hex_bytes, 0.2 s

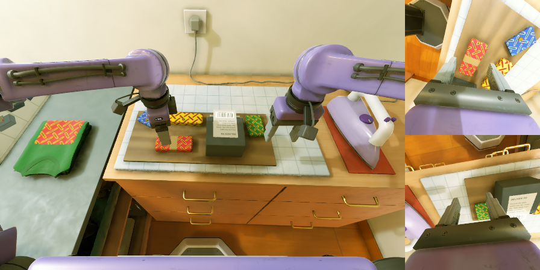R 212 412 287, 0 100 0, -100 0 0, 60. L -114 443 328, -1 100 0, -21 0 98, 72. Base. Head 0 55. Camera 572, 0 82 57, 100 0 0

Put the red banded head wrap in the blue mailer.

8008008008008008005D179982C9248127FB91D3AD800800800800800
